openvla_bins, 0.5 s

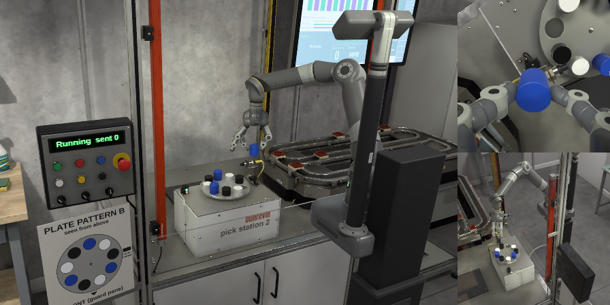R 113 -29 1930, -3 93 36, -100 -5 6, 35, tips 0 -30 176, 30 95 176, 0 28 178, -30 95 177. Base. Camera 1833, 3 -93 -36

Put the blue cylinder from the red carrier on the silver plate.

95 170 100 128 128 128 33 128 128 128 128 128 128 128 128 128 128 128 128 128 128 128
